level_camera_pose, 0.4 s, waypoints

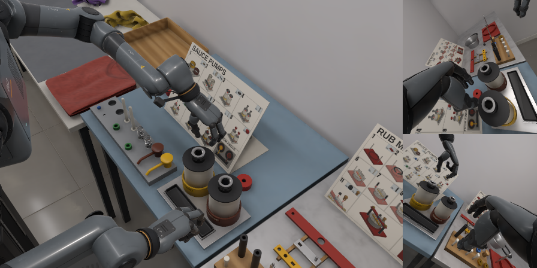R -47 854 461, 29 93 24, 71 -37 59, 70, tips 17 3 124, 27 90 125, 6 90 125, -13 40 67. L 10 850 767, 1 100 0, -87 1 50, 34, tips 17 -21 124, 26 -72 125, 6 -72 124, -13 -40 67. Base. Camera 1967, 0 74 68, 100 0 0
R488714365529593524571463559070t500500500i500500500m500500500r500500500 L502712442501600500413501550034t500500500i500500500m500500500r500500500 B500500500

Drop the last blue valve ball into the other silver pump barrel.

Rt500501500r500500499 L482713478500600500413500550035t500501500i500499500m500501500
